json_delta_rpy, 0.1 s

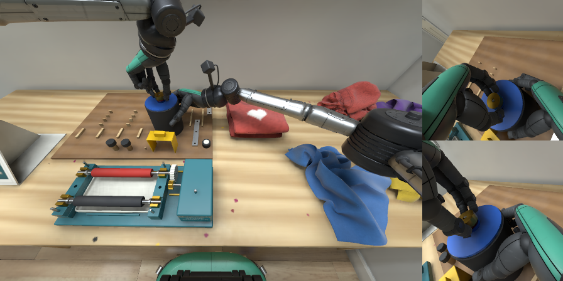R 576 147 76, -45 77 -45, 87 50 0, 95, tips 15 -10 123, 21 100 126, 4 99 126, -12 97 122, -28 94 107. L 570 148 148, 0 -1 -100, -56 -83 0, 30, tips 15 -25 124, 24 -69 125, 6 -70 125, -10 -40 66, -21 -39 60. Base. Head 0 34. Camera 202 0 373, 65 0 -76, 0 -100 0

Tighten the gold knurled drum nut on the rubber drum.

{"right": {"grip": 0.83}, "left": {"position": {"x": 0.1, "y": 0.9, "z": -0.8}, "rotation": {"roll": 0.2, "pitch": -0.2, "yaw": -7.1}, "grip": 0.27, "thumb": {"thumb_x": 0.1, "thumb_y": -2.2, "thumb_z": 0.0}, "index": {"index_x": 0.0, "index_y": 1.0, "index_z": 0.0}, "middle": {"middle_x": 0.0, "middle_y": -4.7, "middle_z": 0.2}}}
